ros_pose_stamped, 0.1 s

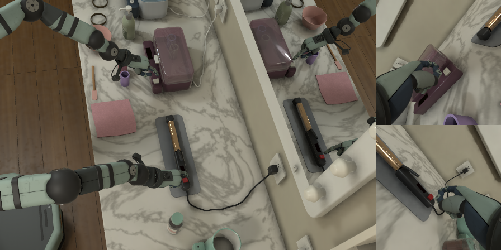R 700 -152 69, 18 0 -98, 98 0 18, 0, tips 28 66 79, 24 92 102, 5 33 54, -8 31 50. L 678 294 79, 17 0 -98, -98 0 -17, 0, tips 27 -65 79, 24 -92 102, 4 -34 54, -8 -32 49. Camera 460 -652 1461, 21 44 -87, 97 -22 12
right_pose: {position: {x: 0.6996, y: -0.1515, z: 0.0685}, orientation: {x: 0.704, y: 0.704, z: 0.062, w: 0.063}}
right_gripper: {position: 0.0000}
right_thumb: {thumb_x: 0.0278, thumb_y: 0.0660, thumb_z: 0.0792}
right_index: {index_x: 0.0239, index_y: 0.0923, index_z: 0.1018}
right_middle: {middle_x: 0.0046, middle_y: 0.0334, middle_z: 0.0538}
right_ring: {ring_x: -0.0084, ring_y: 0.0314, ring_z: 0.0495}
left_pose: {position: {x: 0.6778, y: 0.2944, z: 0.0791}, orientation: {x: -0.705, y: 0.704, z: -0.061, w: 0.063}}
left_gripper: {position: 0.0000}
left_thumb: {thumb_x: 0.0274, thumb_y: -0.0655, thumb_z: 0.0790}
left_index: {index_x: 0.0239, index_y: -0.0923, index_z: 0.1018}
left_middle: {middle_x: 0.0044, middle_y: -0.0336, middle_z: 0.0537}
left_ring: {ring_x: -0.0084, ring_y: -0.0319, ring_z: 0.0492}

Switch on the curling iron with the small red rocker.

right_pose: {position: {x: 0.7010, y: -0.1524, z: 0.0557}, orientation: {x: 0.704, y: 0.704, z: 0.062, w: 0.063}}
right_thumb: {thumb_x: 0.0275, thumb_y: 0.0660, thumb_z: 0.0793}
right_index: {index_x: 0.0239, index_y: 0.0931, index_z: 0.1018}
right_middle: {middle_x: 0.0046, middle_y: 0.0334, middle_z: 0.0537}
right_ring: {ring_x: -0.0084, ring_y: 0.0316, ring_z: 0.0501}
left_pose: {position: {x: 0.6777, y: 0.2944, z: 0.0790}, orientation: {x: -0.705, y: 0.704, z: -0.061, w: 0.063}}
left_index: {index_x: 0.0239, index_y: -0.0931, index_z: 0.1018}
left_middle: {middle_x: 0.0044, middle_y: -0.0336, middle_z: 0.0536}
left_ring: {ring_x: -0.0083, ring_y: -0.0320, ring_z: 0.0491}
